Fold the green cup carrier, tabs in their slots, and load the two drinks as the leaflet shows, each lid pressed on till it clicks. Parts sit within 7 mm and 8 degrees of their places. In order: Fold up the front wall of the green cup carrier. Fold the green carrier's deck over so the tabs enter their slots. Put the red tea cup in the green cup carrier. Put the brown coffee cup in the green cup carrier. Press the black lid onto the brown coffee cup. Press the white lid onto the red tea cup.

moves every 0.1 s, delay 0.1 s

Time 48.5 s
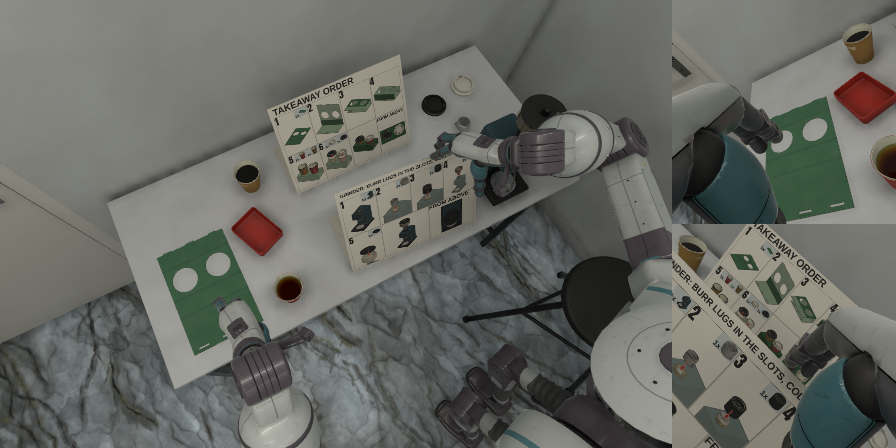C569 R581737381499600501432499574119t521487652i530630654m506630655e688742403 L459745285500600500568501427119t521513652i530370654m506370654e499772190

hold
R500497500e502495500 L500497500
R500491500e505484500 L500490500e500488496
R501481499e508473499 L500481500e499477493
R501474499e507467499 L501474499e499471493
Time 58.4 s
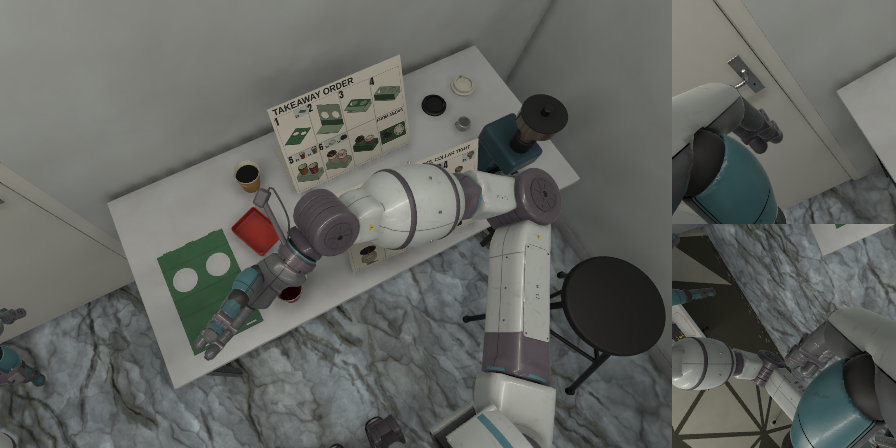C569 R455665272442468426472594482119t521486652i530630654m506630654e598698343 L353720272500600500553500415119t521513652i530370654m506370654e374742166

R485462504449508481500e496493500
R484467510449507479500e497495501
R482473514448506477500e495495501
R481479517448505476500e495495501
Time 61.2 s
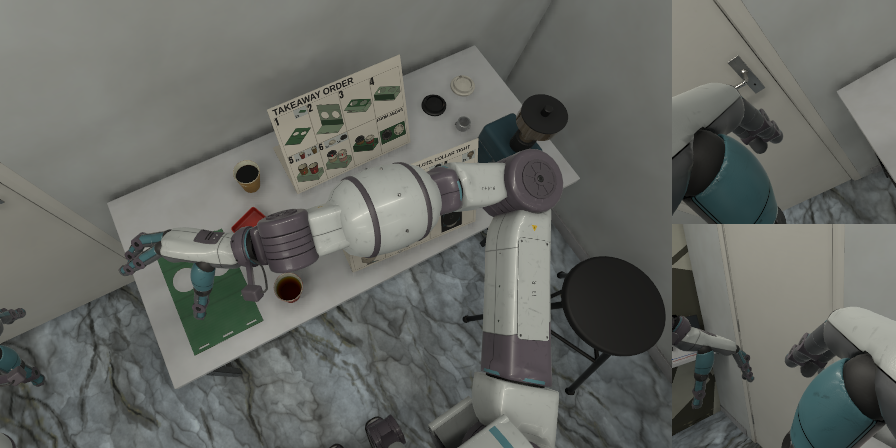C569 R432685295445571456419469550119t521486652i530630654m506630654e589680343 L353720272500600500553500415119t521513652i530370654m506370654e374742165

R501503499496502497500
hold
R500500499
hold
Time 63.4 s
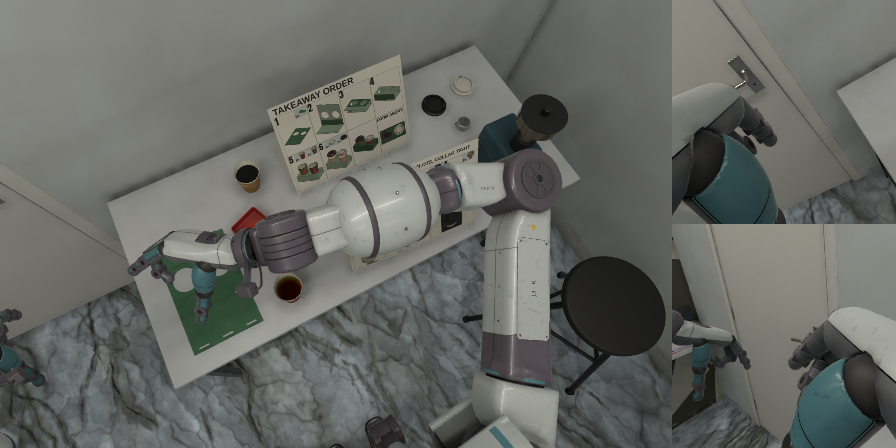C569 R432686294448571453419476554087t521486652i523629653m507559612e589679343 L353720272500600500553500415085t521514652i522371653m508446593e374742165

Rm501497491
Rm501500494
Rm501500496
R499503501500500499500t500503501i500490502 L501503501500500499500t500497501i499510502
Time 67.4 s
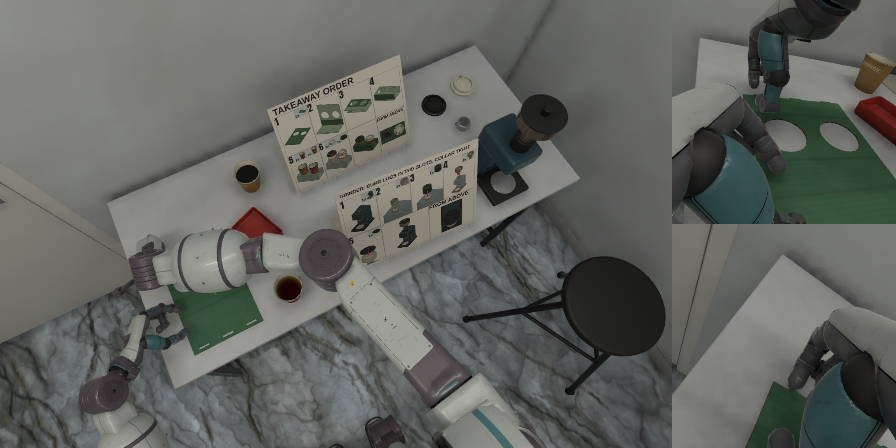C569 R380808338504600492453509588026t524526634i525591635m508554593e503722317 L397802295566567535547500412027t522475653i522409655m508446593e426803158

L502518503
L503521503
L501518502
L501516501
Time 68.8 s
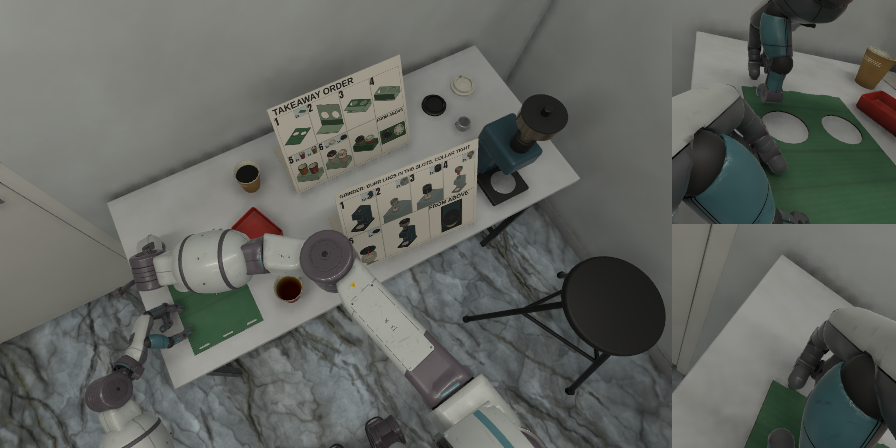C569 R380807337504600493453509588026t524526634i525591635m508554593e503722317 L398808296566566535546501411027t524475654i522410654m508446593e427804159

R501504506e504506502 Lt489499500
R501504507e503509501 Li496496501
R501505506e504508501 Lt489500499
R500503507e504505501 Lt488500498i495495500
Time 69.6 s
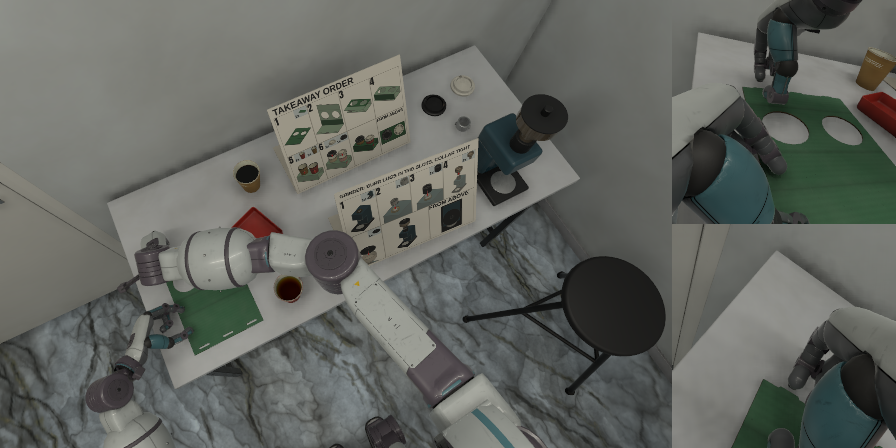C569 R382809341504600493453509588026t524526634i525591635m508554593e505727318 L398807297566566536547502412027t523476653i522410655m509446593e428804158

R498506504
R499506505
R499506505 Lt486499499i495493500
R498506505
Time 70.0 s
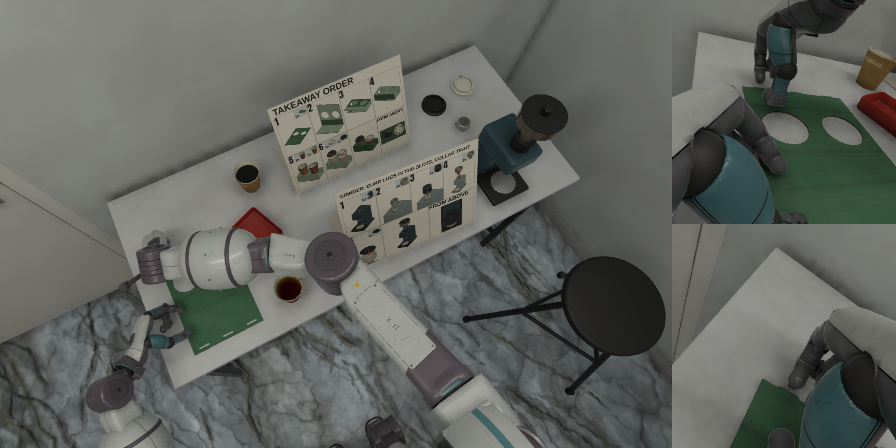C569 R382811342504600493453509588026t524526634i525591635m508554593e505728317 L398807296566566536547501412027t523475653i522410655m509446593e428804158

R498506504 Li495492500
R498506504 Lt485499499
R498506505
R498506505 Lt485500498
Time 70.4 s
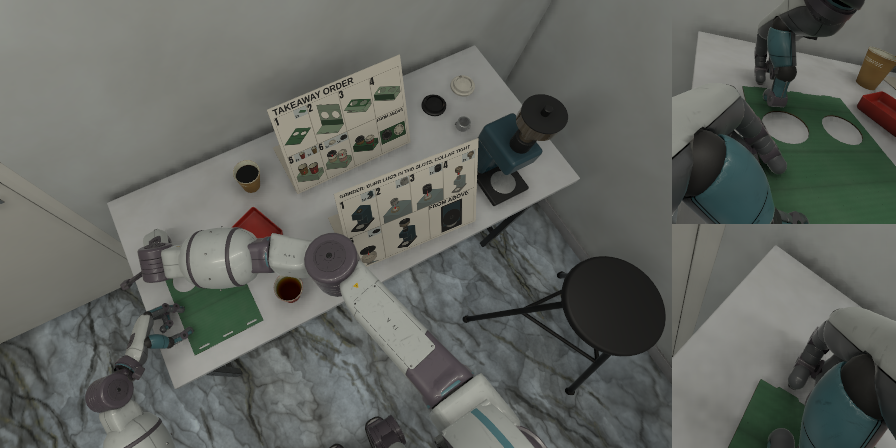C569 R382812344504600493453509588026t524526634i525591635m508554593e504728317 L398807296566566536547501412026t523475654i522409655m509446593e427804158

R498507504e501508498
R499506504e502511498 Lt484500498i495492500
R499507504e502511498 Lt484500498
R498503501e500499500
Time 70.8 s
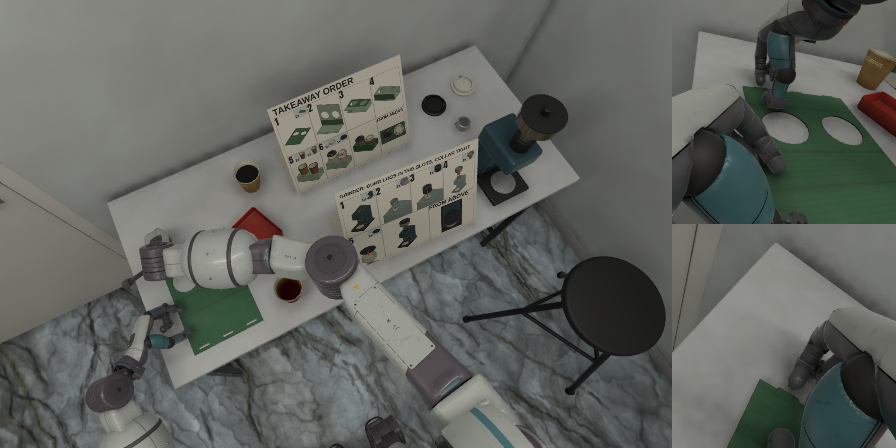C569 R382813345504600493453509588026t524526634i525590634m508554593e505732316 L398807296566566536547501412027t523475653i522410655m509446593e428804158

Li495491500
R498502500
Lt483500499
Ri500500501
Lt483500498i495491500
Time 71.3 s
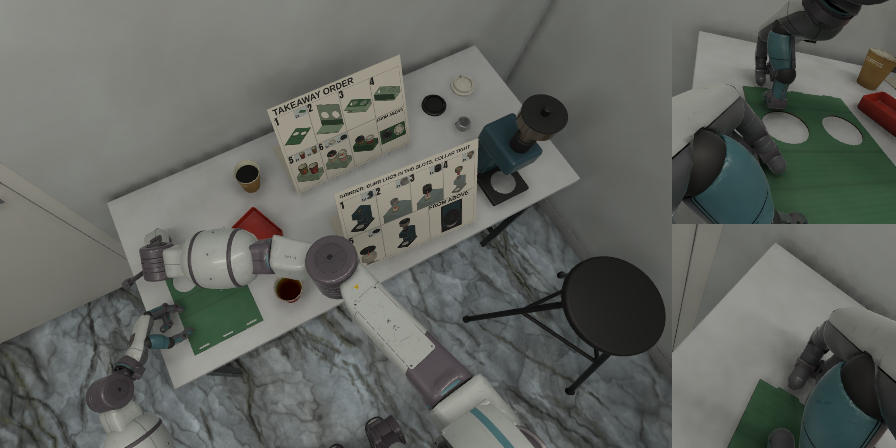C569 R382813344504600493453508588026t524526634i525591635m508554593e504731316 L398807296566566536547501412027t522475653i522409655m509446593e427804158

Lt483501498
R499503499 Li495491500
R500504495499500500500 Lt482501498
R501504493
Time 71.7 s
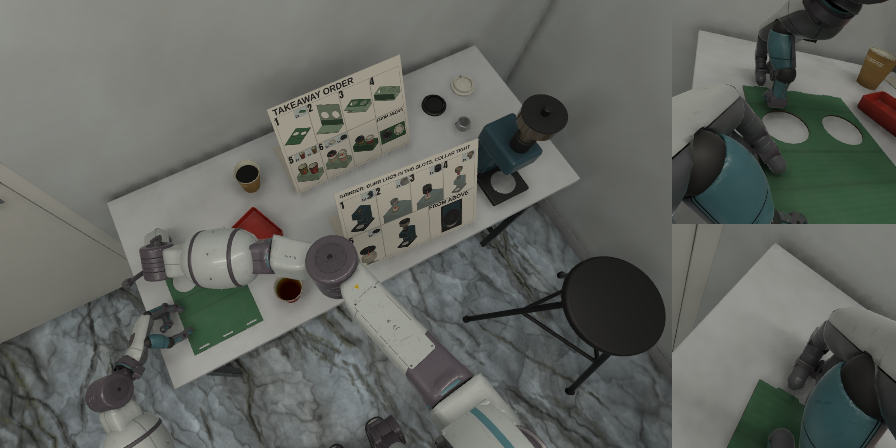C569 R382813344504600493453508588026t524526634i525590635m508554593e505731317 L398807296566566536547500412027t522475653i522409655m509446593e427804158

R501504495
R500504497 Li495490500
R500505499
Ri500496499
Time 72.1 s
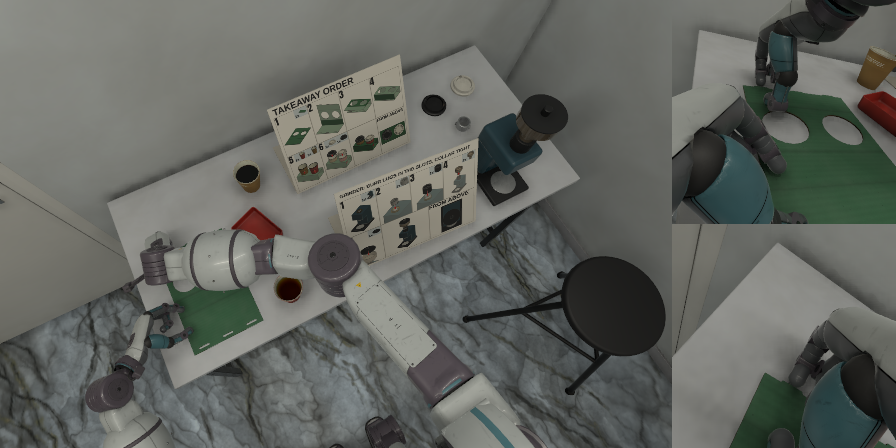C569 R383813342504600492453508588028t524526634i524594636m508554593e506731318 L398807297566566536547500412027t522475653i522409654m509446593e427804158

Ri500495499
Lt481501497
R499504500i500494499
R499502500500500500500i500493499 Lt481502498
R499499500502500501500i501493498 L500514501
R500496500503500501500i501492498
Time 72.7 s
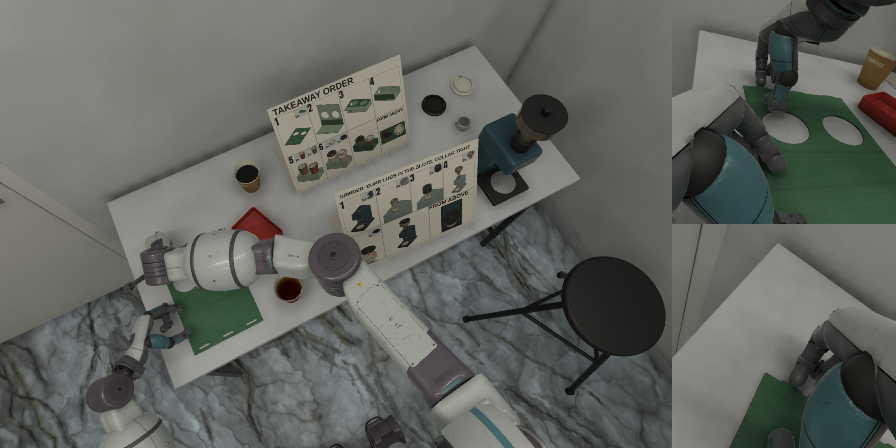C569 R383812342503600494453507588028t524526634i524594636m508554593e507731318 L398807297566566536547500412027t522475653i522409654m509446593e427804158

R500492498505500502500i501492498 Lt482501498i495490500
R501489497506500503500i501492498 Lt488501499i497493500
R502487495507500504500i501492498 Lt497497500i500502500m500500499
R502486494508501504500i501491497e507490508 Lt499493499i501507499m500500496
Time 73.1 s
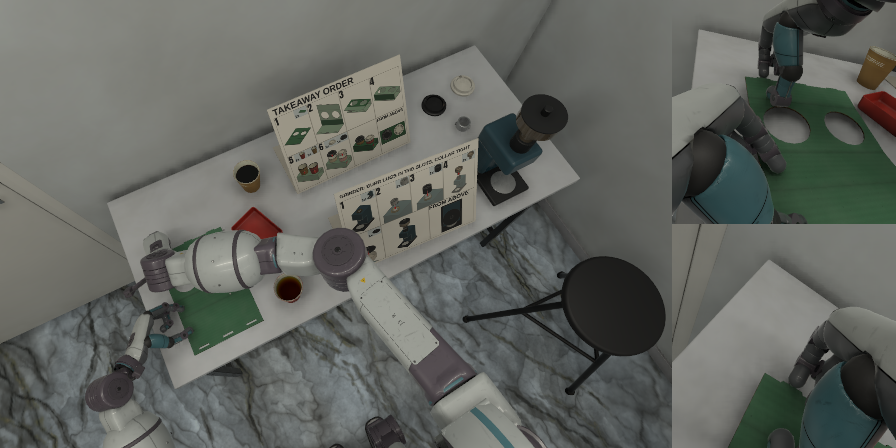C569 R383807341498600502452497588027t524526634i524593636m508554593e510728321 L398807297566566535547500412028t522476653i522408654m509446593e427804159

R503485492509501504500 Lt500490499i501510499
R504483490510500504500i501490497 Lm500500496
R506483488510500505500 L503513500i499507499m500500496
R506483488511500505500i499500500 L503513499t496498500i498503500m500500496
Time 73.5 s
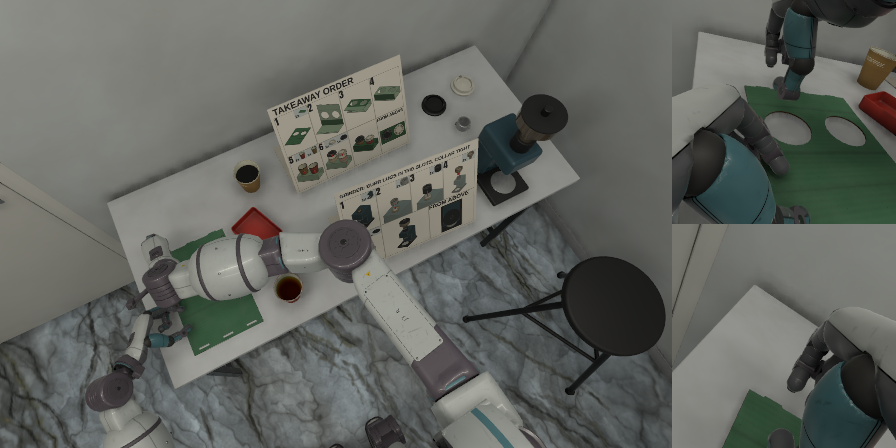C569 R384799338491598516454482587023t524526634i526584633m508554593e513725324 L398808297566566536547502412020t526469653i524413654m509445587e428804159

R506485488510500505500i499506502e506492506 L503514499t496501500i498501500m500500496
R506486488510500505500e505491505 L502515500t495503500i498500500m500500496
R507487488510500505500i499504501 L502516500497500500500i498499500m500500499
R507488485510500505500 Lt495504500m500500502
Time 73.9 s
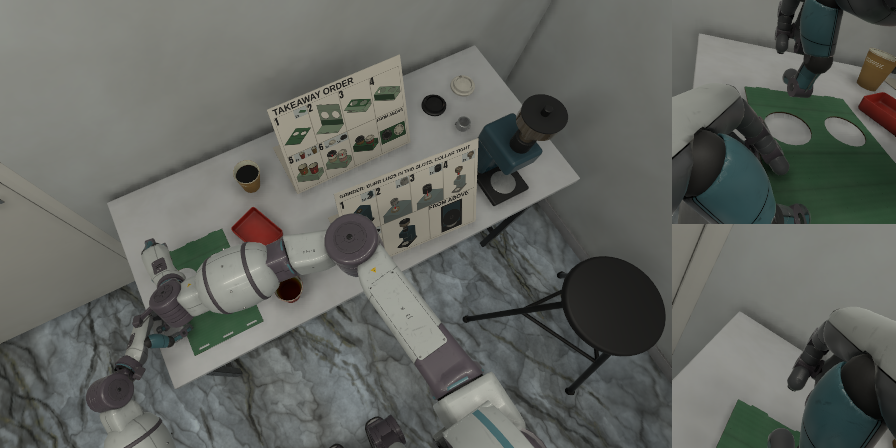C569 R387792333483594530456466583026t524526634i525590635m508554593e516722327 L398808297566566537547502412020t526469653i524413654m509445583e428805158

R505492487509500504500i500501500 Li498498500m500500504
R502497493 Lt495504501m500500504
Lt495505501i497497501m500500503
Lm500500503
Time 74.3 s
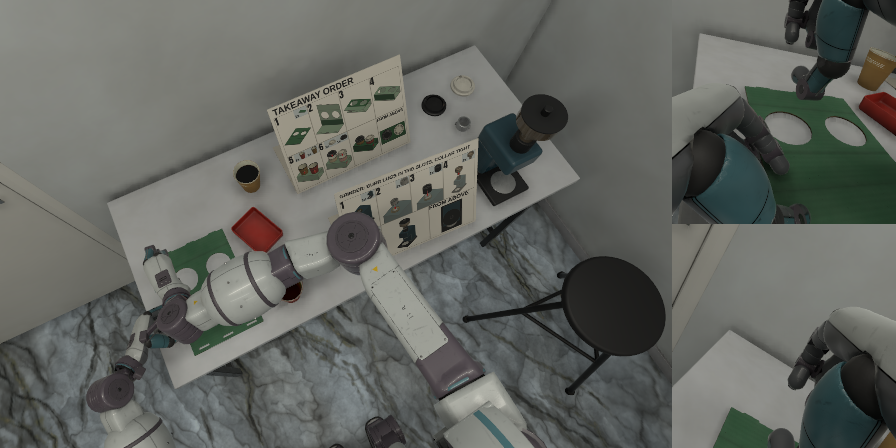C569 R389789330479591537457458580026t524526634i525591635m508554593e517722327 L398808297565566537547502412020t527469652i525412654m509446587e428805158

L503515500
Lm500500502
hold
R498502502 Lm500500501
R497504503 Lm500500501
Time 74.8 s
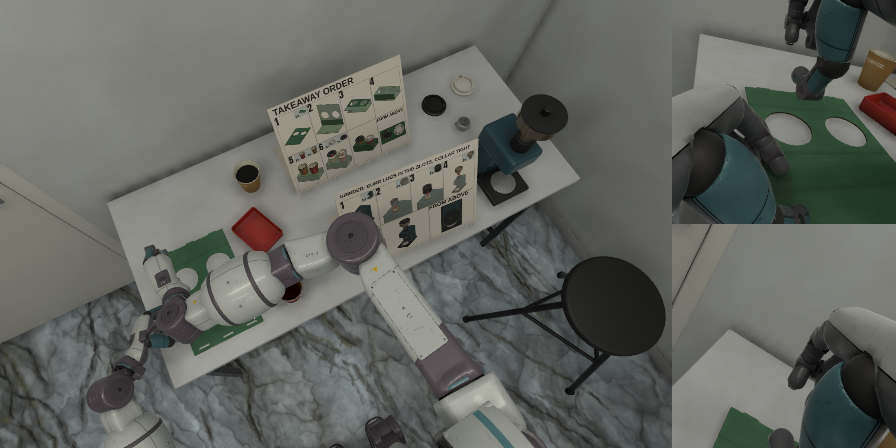C569 R389789330480591537457458580026t524526634i525591635m508554593e516722327 L397808297565566537547503412020t527469653i525413654m509446590e428805158

hold
hold
hold
R497504504498500499500
R496507507495500497500
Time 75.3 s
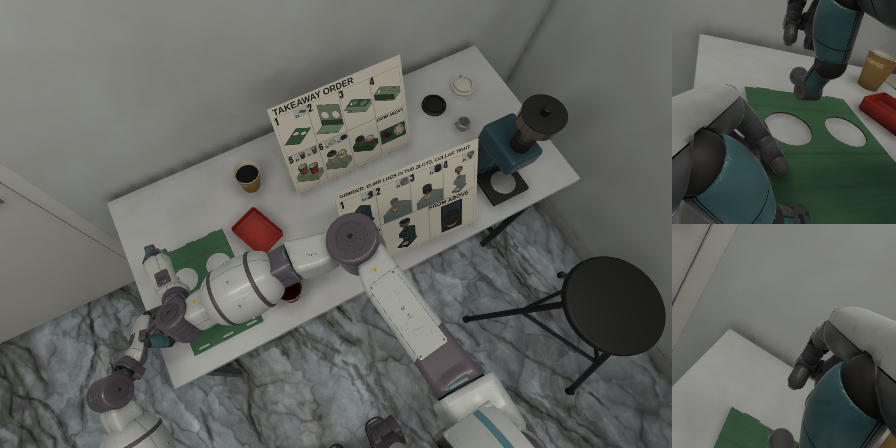C569 R388790330480591537457458580026t524526634i525591635m508554593e516722327 L397808297565566537547503412020t527470653i525413654m508446591e428805158

R494510510492500496500e498498499 Lm500500501
R493512512490500495500
R491514516488500493500
R491517518485501492500
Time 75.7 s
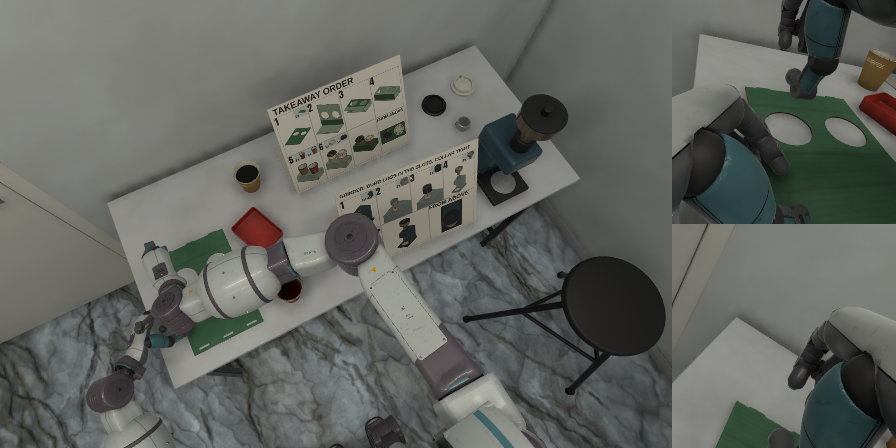C569 R387793334486595527455470584026t524526634i525591635m508554593e515722326 L397808297565566537547503412020t527470653i525413654m508446592e428804158

R490517520484501492500
R489518520484500492500
R489519519484500492500e482504488
R490521517485500493500
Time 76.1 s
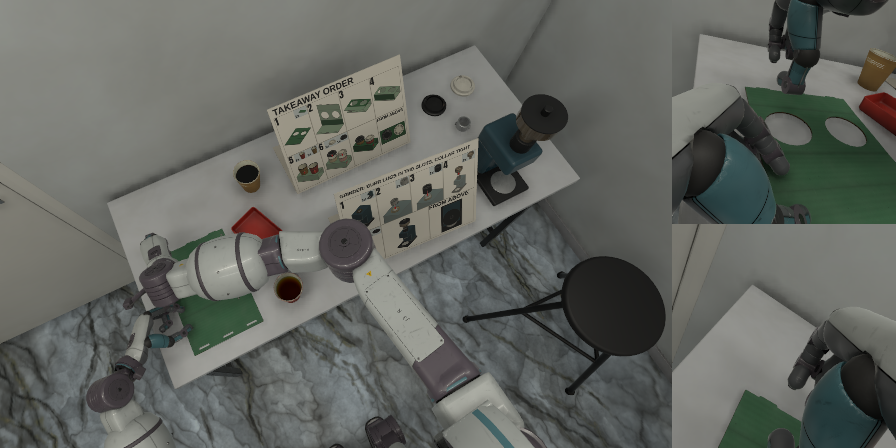C569 R384800340498600505453495588026t524526634i525591635m508554593e509725322 L397808297565566537547503412020t527470653i525413654m508446592e428805158

R492525513490500496500
R495528509495500498500
R497526504
R498518503
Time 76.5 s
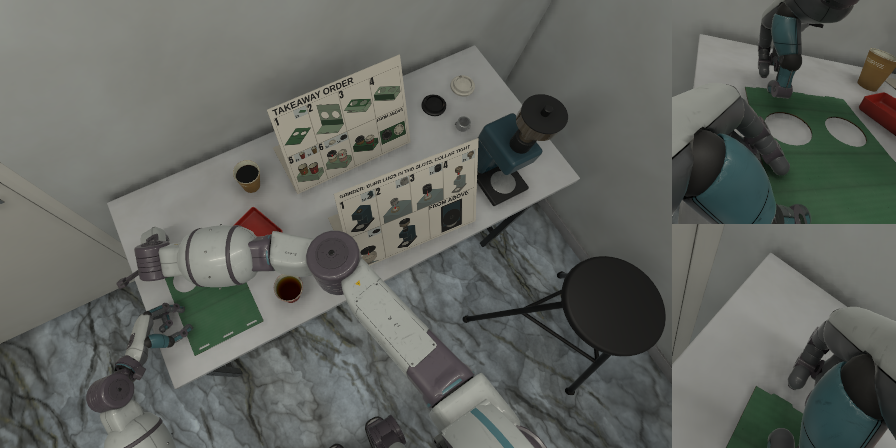C569 R382810344505600492454509588026t524526634i525591635m508554593e504730317 L397808297565566537547503412020t527470653i525413654m508446592e428805158

R500511498e503512499
R502505495e506512501
R503504493
R503503494
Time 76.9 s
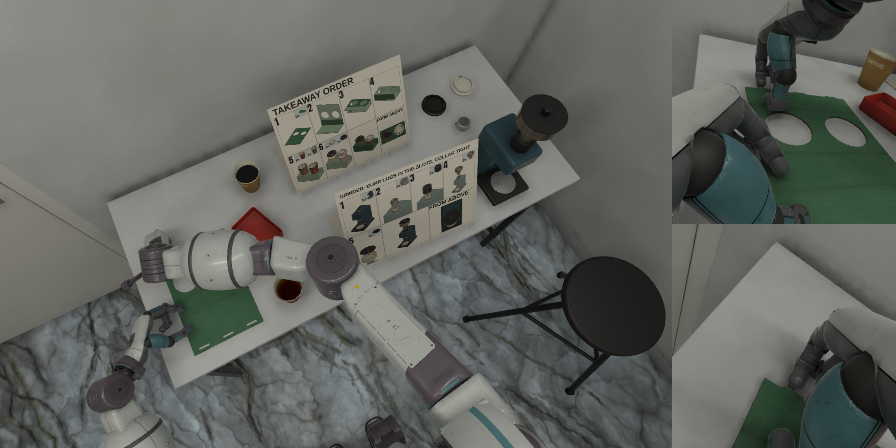C569 R382813342504600492454509588026t524526634i525591635m508554593e506734317 L397808297565566537547503412020t527470653i525413654m508446592e428805158

R502503496
R501504498i500497500
Ri500495500
Ri500494500
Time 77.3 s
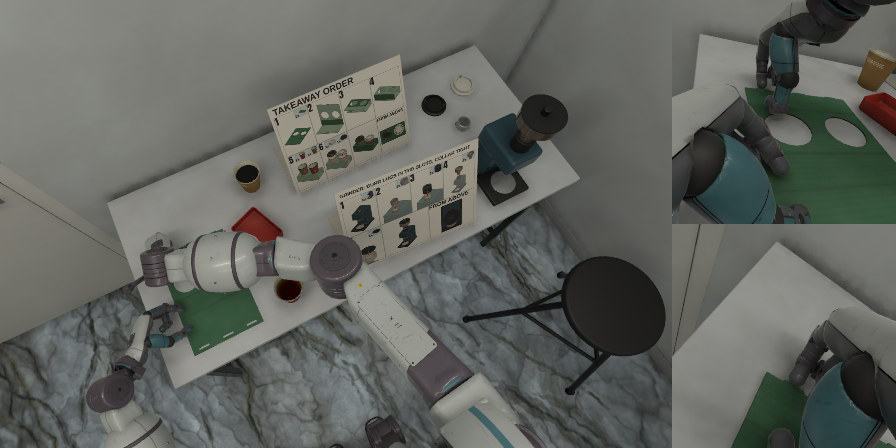C569 R383813341504600493453508588028t524526634i524594636m508554593e507734317 L397808297565566537547503412020t527470653i525413654m508446592e428805158

hold
R500503499i500493499
R500501500500500500500i500492499
R500499499501500500500i501492499
R500496499503500501500i501491498
R500493498504500502500
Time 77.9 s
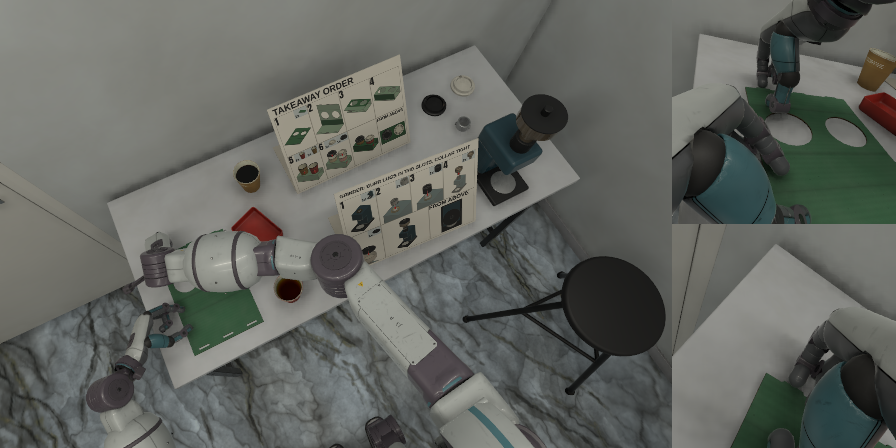C569 R383812342503600495453506588028t524526634i524593636m508554593e508733318 L397808297565566537547503412020t527470653i525413654m508446592e428805158

R501491497505500503500i501491497
R501490496505500503500i501491497
R502490495506500503500i501490497
R501493495505500502500i501490497
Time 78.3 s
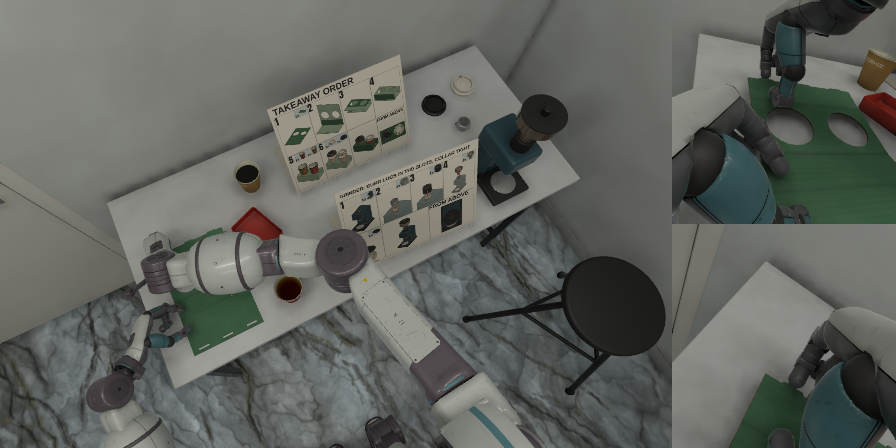C569 R383806341498600503453497588027t524526634i524593636m508554593e511732321 L397808297565566537547502412020t527470653i525413654m508446592e428805158

R501497496i501490496
R500501497
Ri501489496
hold
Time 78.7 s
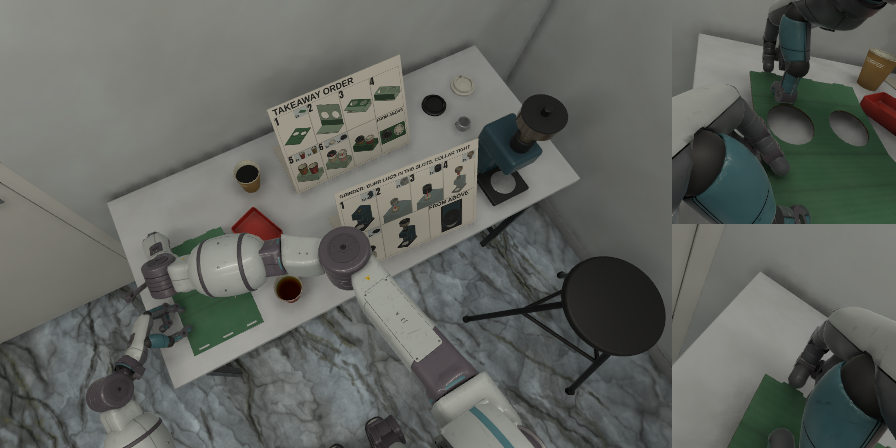C569 R383805341497600505453494588027t524526634i524592635m508554593e511731321 L397808297566566537547502412020t527470653i525414654m508446592e428805158

Ri501489496
R500501497501500500500i502489496
R501498496503501501500e501495503
R501494495504501502500i502489496
R502492494505500503500
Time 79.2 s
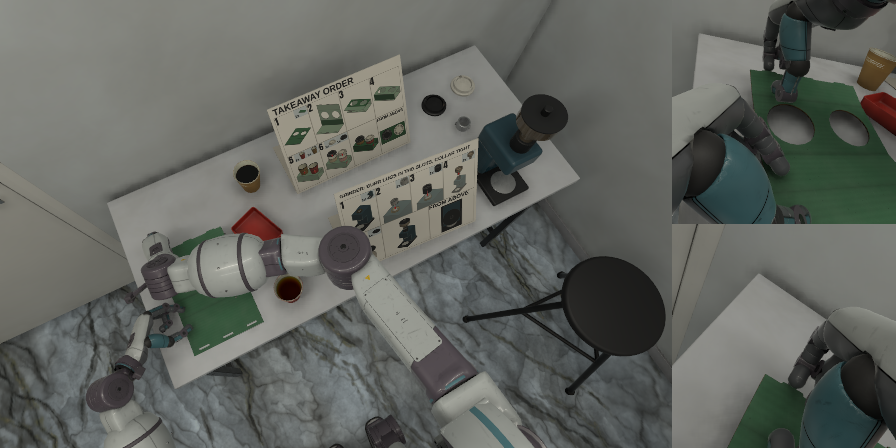C569 R384804341496600508454491588026t524526634i525592635m508554593e512729322 L397808297566566537547502412020t527470653i525414654m508446592e428805158

R503491492506500503500i501489497
R503491491507500503500
R503490490507500503500
R503492490506500503500
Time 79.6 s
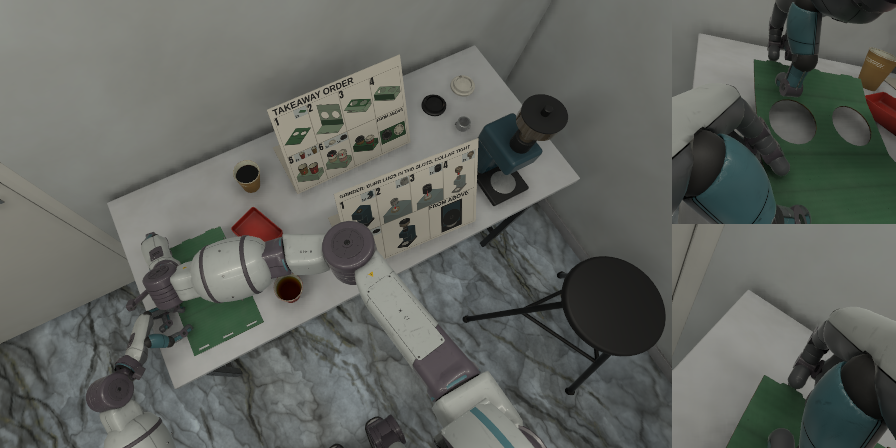C569 R385798339491598517455481587026t524526634i525590635m508554593e514728324 L398808297566566536547502412020t527470653i525414654m508446592e428805158

R503496492504500501500
hold
hold
hold
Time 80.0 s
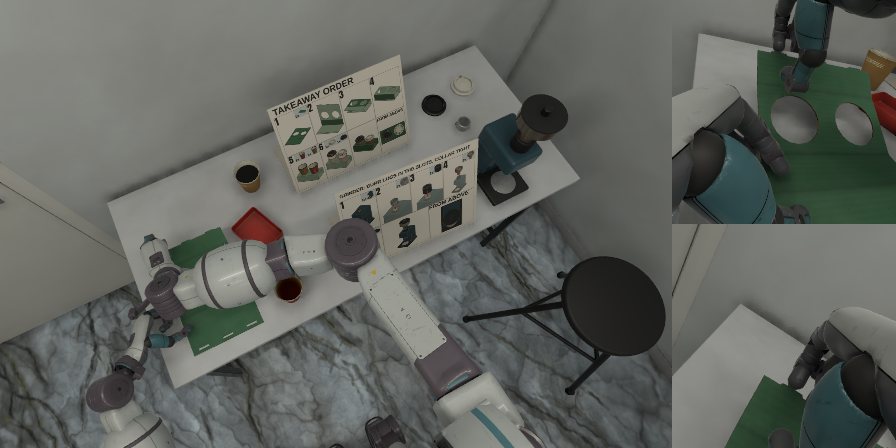C569 R385795337489597522455475586026t524526634i525590635m508554593e515727325 L398808297566566536547502412020t527470653i525414654m508446592e428805158

R501502495502500501500
R502499493505500503500
R504496489508500504500i501490498e503497502
R505495488510500505500e502496502
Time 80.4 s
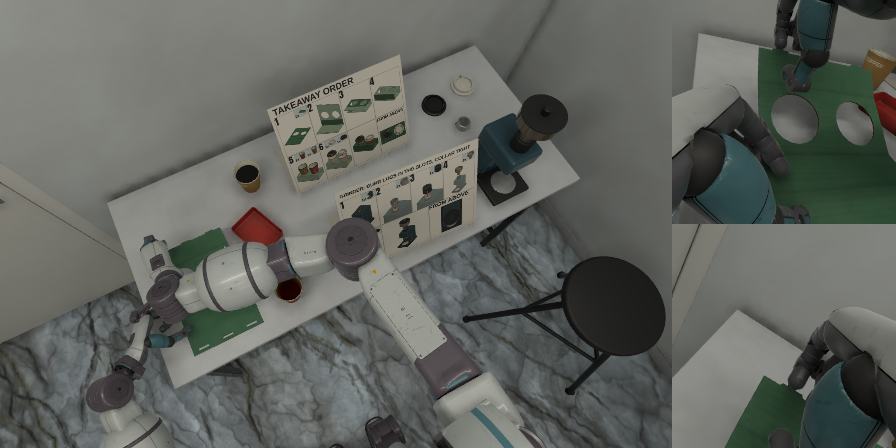C569 R386793336485595528456468584026t524526634i525590635m508554593e516727326 L398808297566566536547502412020t527470653i525414654m508446592e428805158

R506494486511500505500
R506496486510500505500i501491497
R504496488509500504500i500499500
R503496493507500503500i499507502
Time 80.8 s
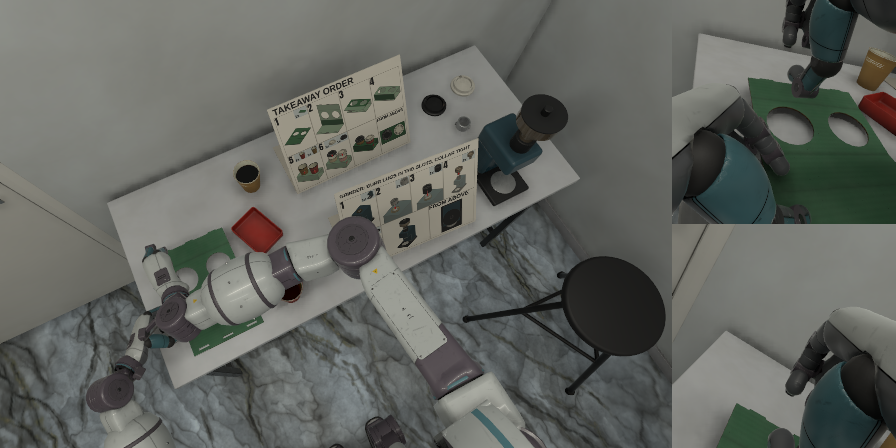C569 R389789331478588541459453578022t524526634i526582633m508554593e517726326 L398808297566566537547502412020t527470653i525413654m508446592e428805158

R501499497504500502500i498509502
Ri499506501
hold
R498503501
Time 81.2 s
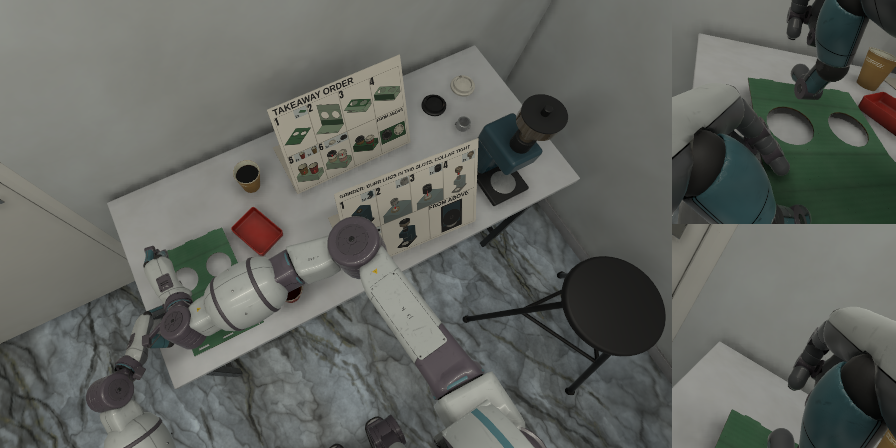C569 R389788330476586545460449576026t524526634i525590635m508554593e517727326 L398808297566566537547502412020t527470653i525413654m508446592e428805158

hold
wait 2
Rt501498504i500505507m500500505
Rt501488514i500517516m499504524
Rt502473519i502530518m498529550
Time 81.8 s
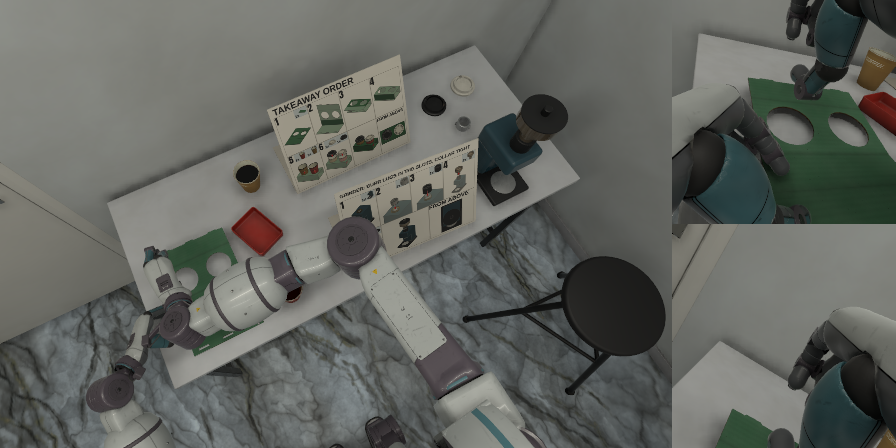C569 R389788330476586545460450577029t524524636i524594640m508554596e517727326 L398808297566566537547502412020t527470653i525413654m508446592e428805158

Rt498467514i504528511m497566554
Rt497474504i505521502m499563535
Ri504509499m500542510
Rt498494498m500521500
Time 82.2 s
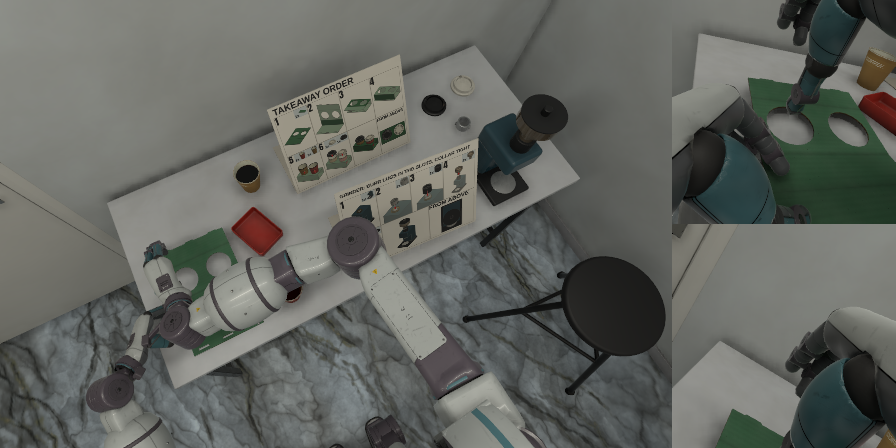C569 R389788330476586545460450577112t523490653i529628654m506616655e517727326 L398808297566566537547502412020t527470653i525413654m508446592e428805158

hold
hold
hold
hold
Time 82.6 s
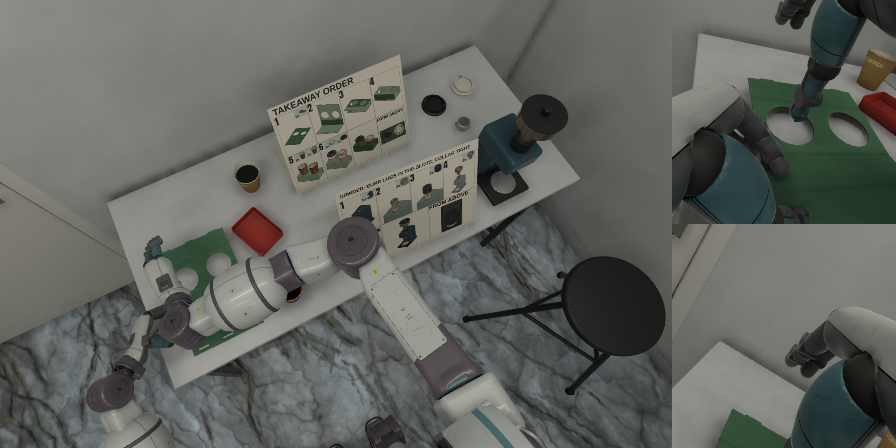C569 R389788330476586545460450577119t521486651i530630654m506630655e517727326 L398808297566566537547502412020t527470653i525413654m508446592e428805158

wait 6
R501504509494501496500t500510502i500495501m500497500
R504506517488501493500t500513502i500491501m500493500e506495505
R506507522485501492500t500515502i500489501m500490500e512492508
R507508522485500493500t500513500i500490500m500489500e510495507
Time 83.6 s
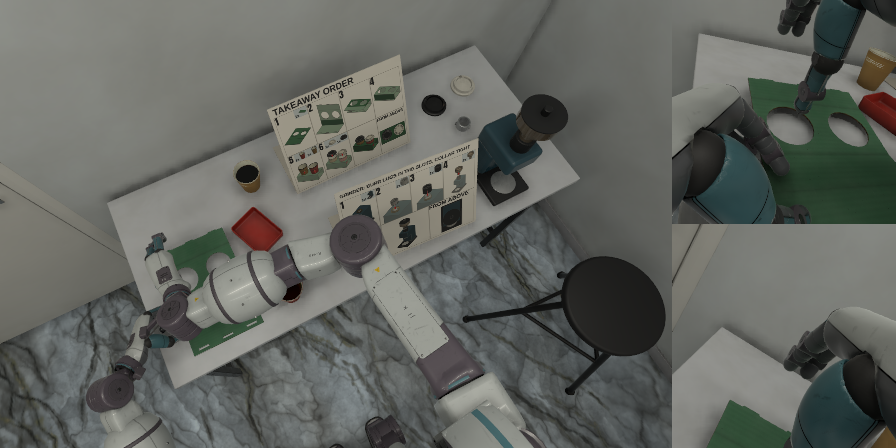C569 R391790335484593534458463582103t521498653i530620655m506624655e519725328 L398808297566566537547502412020t527470653i525413654m508446592e428805158

R506509522485500493500t500511500i500490500m500489500e510497506
R505510523484500493500t500510500i500490500m500489500e508498505
R504515527483500492500t500510500i500490500m500489500e505500502
R503521530482500492500t500511500i500489500m500489500e500504499
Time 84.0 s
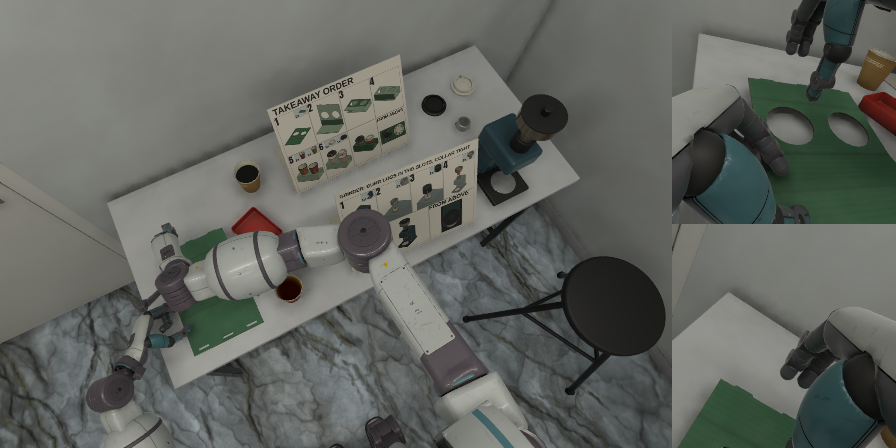C569 R394794343494599513455486588076t521512654i530607655m506610655e522724330 L398808297565566537547502412020t527470653i525413654m508446592e428805158

R502525529482500492500t500510500i500489500m500489500e495507496
R503527526482500491500t500509500i500489500m500489500e490509493
R500524520482500491500t500508500i500489500m500489500e483508489
R496519514483500492500t500501500i500495500m500494500
